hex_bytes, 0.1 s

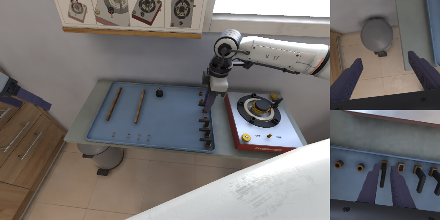R 174 463 389, 1 100 -1, -9 -1 -100, 22. L -447 374 316, 3 95 31, 99 0 -10, 93. Base. Head -20 52. Camera 518, 0 79 62, 100 0 0

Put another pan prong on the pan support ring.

802800810800800800D31800800800800800800450800800800800800
